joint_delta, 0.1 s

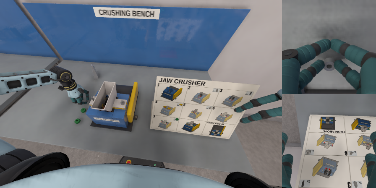R joints 90 100 -57 132 113 -114 -53, 284 -368 271, 0 0 -100, 0 100 0, 112, tips 19 -66 131, 19 66 131, -19 66 131, -19 -66 131. L joints -53 111 28 100 -81 61 19, 436 416 26, 0 0 -100, 100 -4 0, 0, tips 19 8 129, 19 -5 128, -19 -14 130, -19 16 130. Torso joints 635. Camera 126 7 548, 60 5 -80, 9 -100 0

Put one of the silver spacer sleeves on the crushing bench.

Rt500500500i500500500m500500500r500500500 L494503500498500494500500t500498499i500504498m500511496r500489496
